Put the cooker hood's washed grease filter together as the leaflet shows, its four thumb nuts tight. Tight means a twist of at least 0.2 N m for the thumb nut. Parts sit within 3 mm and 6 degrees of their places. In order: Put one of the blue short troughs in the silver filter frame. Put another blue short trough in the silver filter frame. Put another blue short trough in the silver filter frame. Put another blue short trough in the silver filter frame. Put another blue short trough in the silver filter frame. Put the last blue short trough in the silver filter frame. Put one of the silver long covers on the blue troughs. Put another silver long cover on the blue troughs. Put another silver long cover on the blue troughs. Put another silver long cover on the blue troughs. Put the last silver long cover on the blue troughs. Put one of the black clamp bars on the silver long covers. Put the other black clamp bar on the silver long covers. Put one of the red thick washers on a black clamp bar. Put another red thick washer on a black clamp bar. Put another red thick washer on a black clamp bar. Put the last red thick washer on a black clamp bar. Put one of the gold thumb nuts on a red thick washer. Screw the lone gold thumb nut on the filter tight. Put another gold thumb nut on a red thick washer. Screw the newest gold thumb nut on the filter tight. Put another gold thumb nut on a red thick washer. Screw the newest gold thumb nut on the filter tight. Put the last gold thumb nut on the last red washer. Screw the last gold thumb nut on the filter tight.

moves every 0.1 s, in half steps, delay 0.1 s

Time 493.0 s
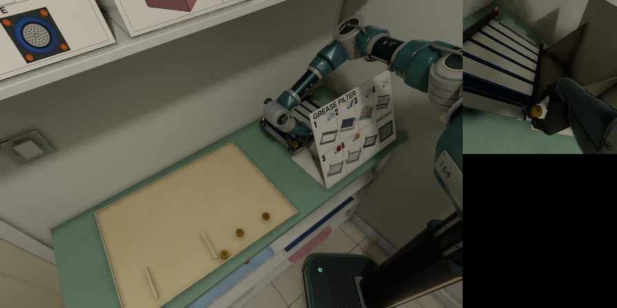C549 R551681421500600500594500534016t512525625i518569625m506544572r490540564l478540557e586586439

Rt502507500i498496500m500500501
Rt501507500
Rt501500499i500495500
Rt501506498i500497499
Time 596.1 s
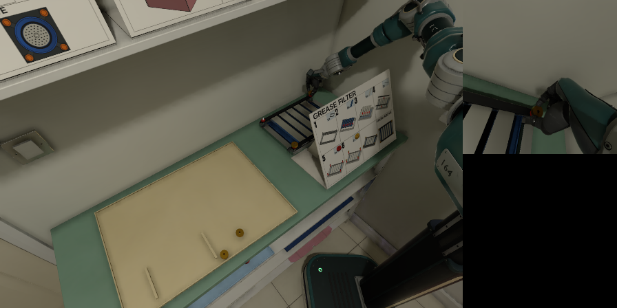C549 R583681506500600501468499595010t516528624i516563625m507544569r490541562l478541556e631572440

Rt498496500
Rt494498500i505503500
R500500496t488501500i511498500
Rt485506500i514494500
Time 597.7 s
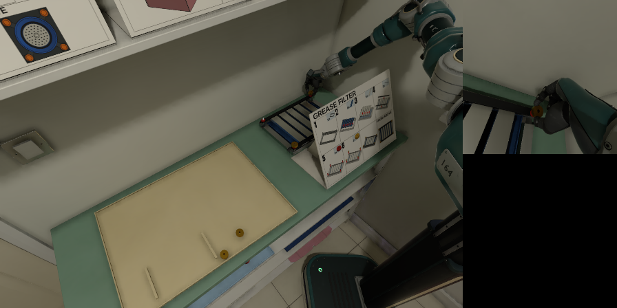C549 R583681506500600501468499595009t509529624i521561625m507544569r490541562l478541556e631572440

Rt508512496i496491497
Rt503500499i497502500
Rt501497499i498505500
Rt500495500i500506500
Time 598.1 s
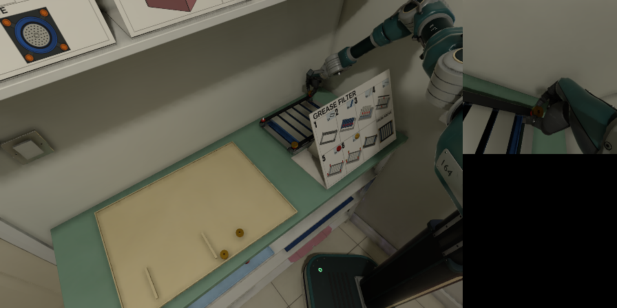C549 R583681506500600501468499595011t516528624i515564625m507544569r490541562l478541556e631572440

Rt496497500i503504500
Rt490500500i509500500
Rt485504500i513496500
Rt486507500i513493500
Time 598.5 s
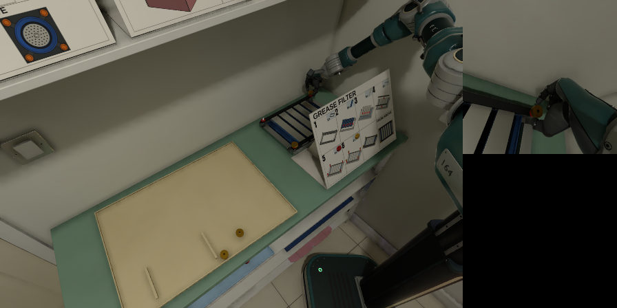C549 R583681506500600501468499595016t509525624i521568625m507544569r490541562l478541556e631572440

Rt493508500i507493500
Rt502510500i500491499
Rt508512499i494489498
Rt509512498i493489497
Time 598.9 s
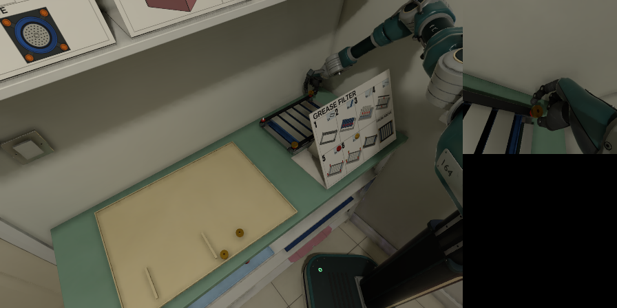C549 R583681506500600501468499595004t500532624i530558625m507544569r490541562l478541556e632572440

Rt510508499i495493498
Rt510508499i496494498
Rt511508498i496494497
Rt511509498i495494497
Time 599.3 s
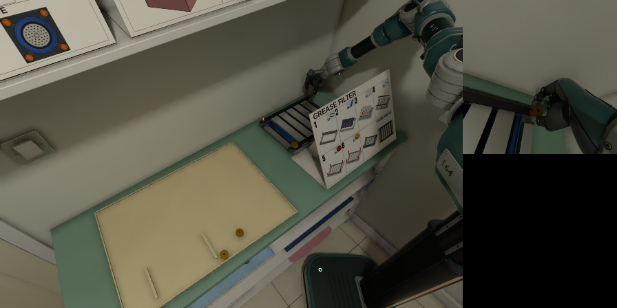C549 R583681506500600501468499595005t503531625i526558625m507544569r490541562l478541556e631572440

Rt512510497i494494497
Rt512510497i494494497
Rt511511496i495492497
Rt509512496i496491497
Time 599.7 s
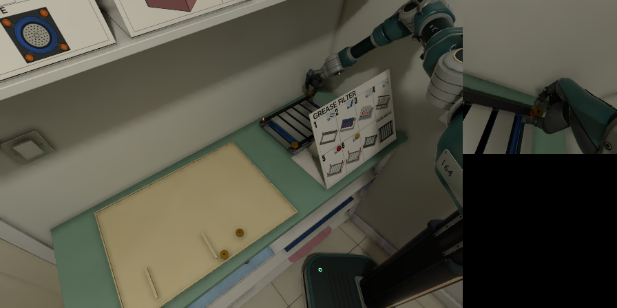C549 R583681506500600501468499595009t511529625i520561625m507544569r490541562l478541556e631572440

hold
Rt501498500i497504500
Rt499495500i499506500
Rt497495500i501506500
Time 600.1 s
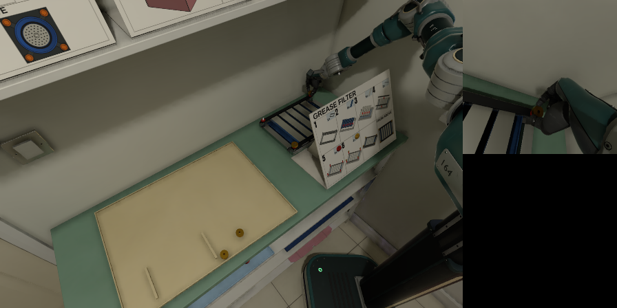C549 R583681506500600501468499595011t517528624i515564625m507544569r490541562l478541556e631572440

Rt492498500i506503500
Rt487503500i512498500
Rt485507500i514494500
Rt490508500i510492500
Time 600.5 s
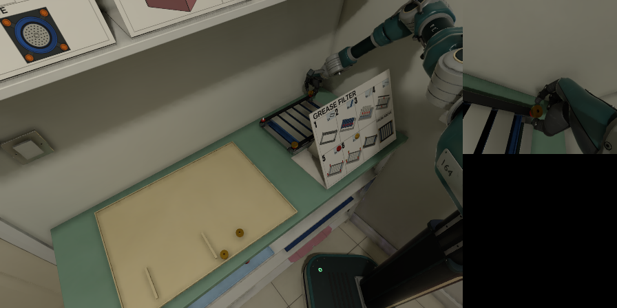C549 R583681506500600501468499595015t506526624i525567625m507544569r490541562l478541556e632572440

Rt498509499i502492499
Rt506511499i496489498
Rt509512499i493488497
Rt510509499i495493498
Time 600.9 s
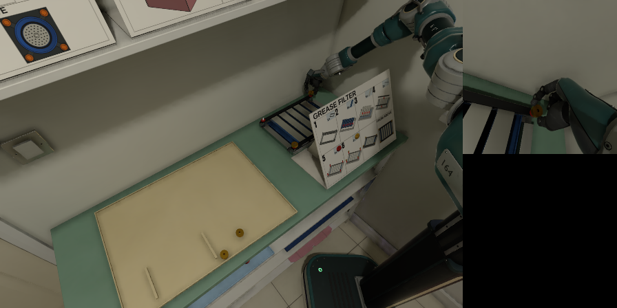C549 R583681506500600501468499595003t501533624i529557625m507544569r490541562l478541556e632572440

Rt510508499i495494498
Rt510508498
Rt511509498i495495497
Rt511509497i494495497
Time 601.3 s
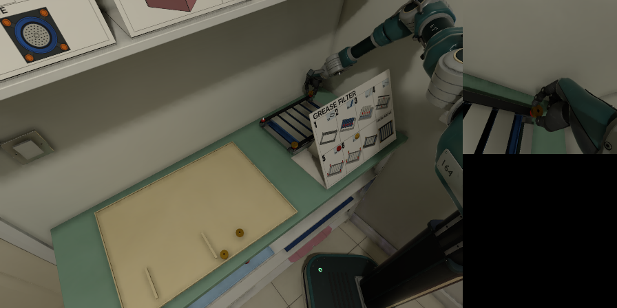C549 R583681506500600501468499595005t504531624i526557625m507544569r490541562l478541556e631572440

Rt512510497i494494497
Rt511511497i494493497
Rt509512496
Rt507512496i497491497
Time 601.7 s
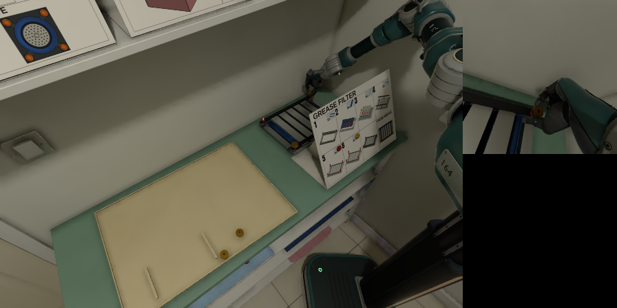C549 R583681506500600501468499595010t513528625i518562625m507544569r490541562l478541556e631572440

Rt502499499i497503500
Rt500496500i498506500
Rt499495500i500506500
Rt495497500i504504500
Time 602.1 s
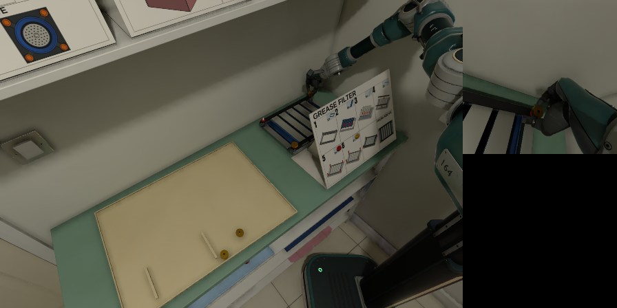C549 R583681506500600501468499595014t516526624i515566625m507544569r490541562l478541556e631572440

Rt489501500i510499500
Rt485505500i514495500
Rt487507500i512493500
Rt494508500i505492500
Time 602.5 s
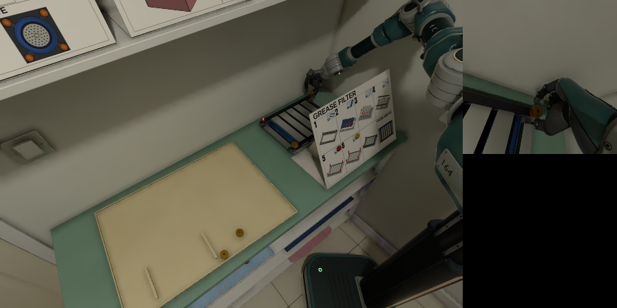C549 R583681506500600501468499595013t503527624i528565625m507544569r490541562l478541556e632572440

Rt503510500i498490499
Rt509512499i494488497
Rt511509499i494492497
hold
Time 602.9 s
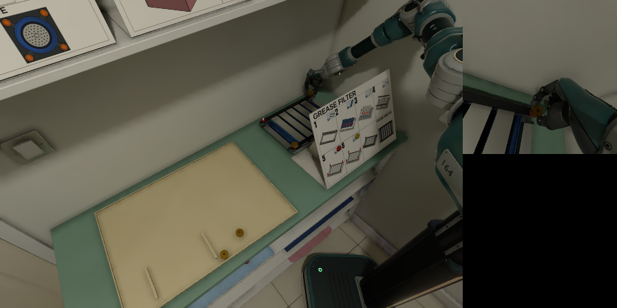C549 R583681506500600501468499595003t501533625i528556625m507544569r490541562l478541556e632572440

Rt510508499
Rt510509498i495494497
Rt511509497i494494497
Rt512510497i494494497
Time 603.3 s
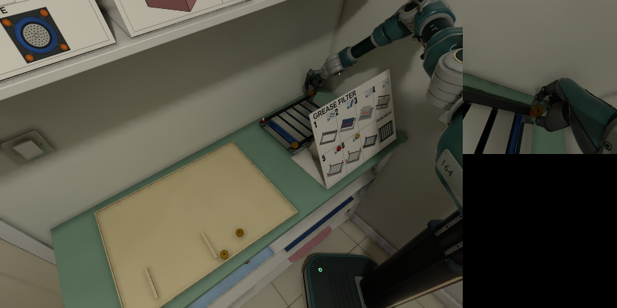C549 R583681506500600501468499595006t505530625i525559625m507544569r490541562l478541556e631572440

Rt512511497i495493497
Ri495492497
Rt508512496
Rt503500499i497502500
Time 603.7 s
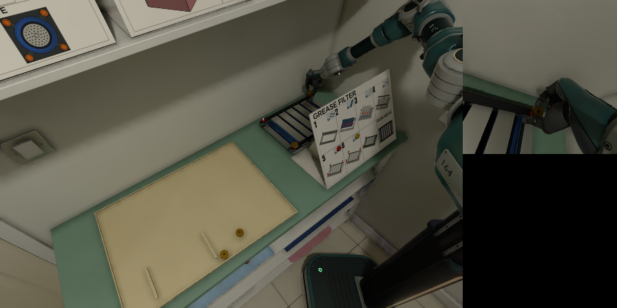C549 R583681506500600501468499595010t514528625i517562625m507544569r490541562l478541556e631572440

Rt501497499i499504500
Rt500495499i499506500
Rt497497500i502504500
R500500496t491499500i507501500
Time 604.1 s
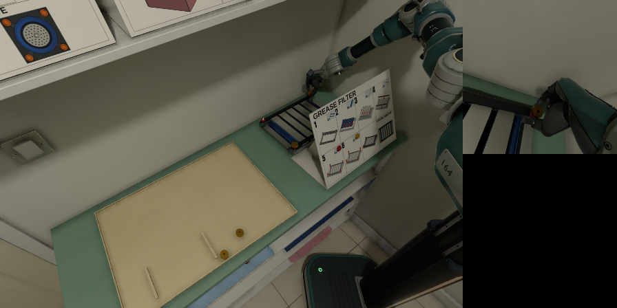C549 R583681506500600501468499595015t516525624i516567625m507544569r490541562l478541556e631572440

Rt486504500i512497500
Rt485507500i513494500
Rt491508500i508493500
Rt500509500i501491499
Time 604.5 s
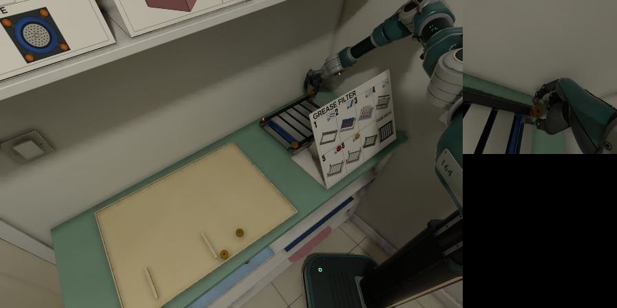C549 R583681506500600501468499595010t500529624i529564625m507544569r490541562l478541556e631572440

Rt507511499i495489498
Rt510512499i494489497
Rt510509499i495494498
Rt510508499
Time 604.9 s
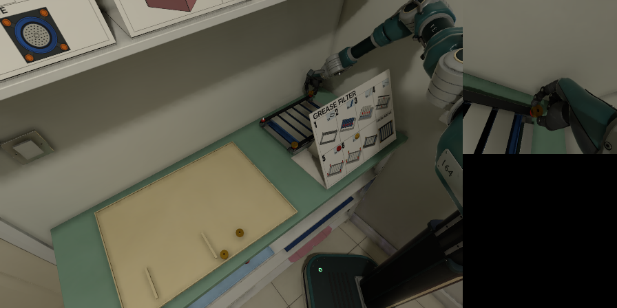C549 R583681506500600501468499595003t502533624i528557625m507544569r490541562l478541556e631572440

Rt511508498i496495497
Rt511509498i495494497
Rt512509497i495494497
Rt512510497i494494497
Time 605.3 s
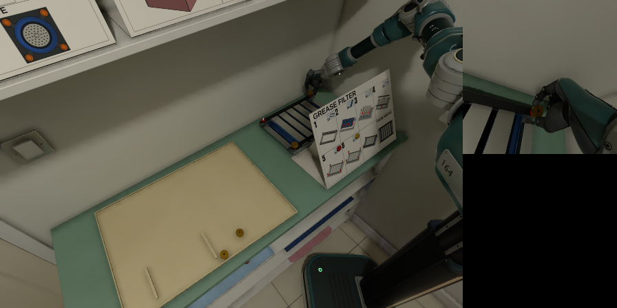C549 R583681506500600501468499595007t506530625i524559625m507544569r490541562l478541556e631572440

Rt511511496i495493497
Ri495492497
Rt507512497
Rt501499500i497503501
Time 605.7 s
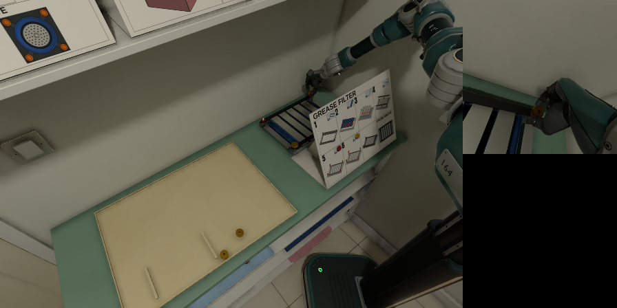C549 R583681506500600501468499595010t515529624i517562625m507544569r490541562l478541556e631573440

Rt500496500i499506501
Rt498496500i500506500
Rt494497500i505503500
Rt488501500i511499500
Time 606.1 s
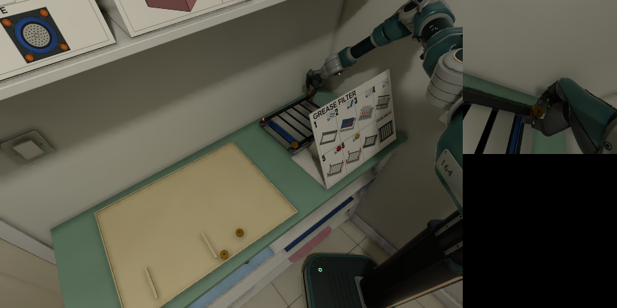C549 R583681506500600501468499595016t515525624i516568625m507544569r490541562l478541556e631572440

Rt485506500i514495500
Rt489508500i511493500
Rt497509499i504492499
Rt505510499i497490498
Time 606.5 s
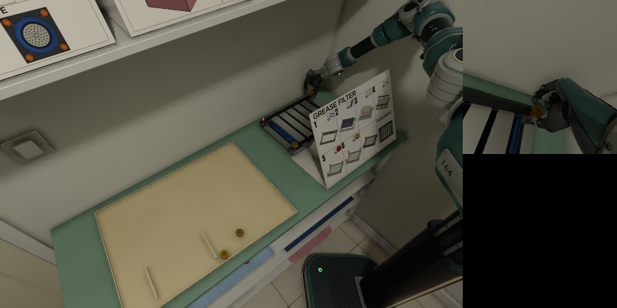C549 R583681506500600501468499595008t500530624i531562626m507544569r490541562l478541556e631572440

Rt508512499i493488497
Rt510509499i495492498
Ri496494498
Rt510508498i496495497
